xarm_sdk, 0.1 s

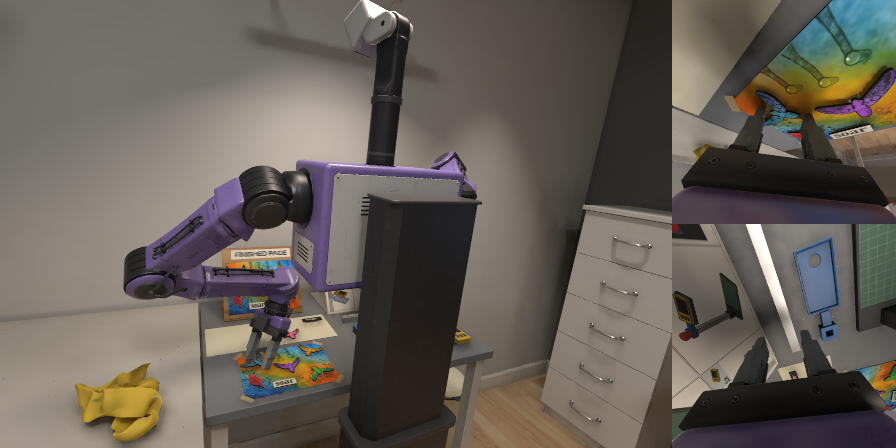R 348 -188 114, -1 0 -100, -98 18 1, 46. L 201 216 19, -25 38 -89, -83 -56 0, 50. Base. Camera -559 398 560, 88 -44 -21, -43 -90 8
right.set_servo_cartesian([347.8, -188.4, 114.3, 179.6, 0.0, -100.1])
right.set_gripper_position(418)
left.set_servo_cartesian([200.5, 215.7, 19.1, -179.9, 27.1, -56.1])
left.set_gripper_position(451)
base.move(0.0, 0.0, 0.0)

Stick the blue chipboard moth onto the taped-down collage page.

left.set_servo_cartesian([209.5, 212.5, 48.2, -180.0, 24.1, -56.2])
left.set_gripper_position(814)
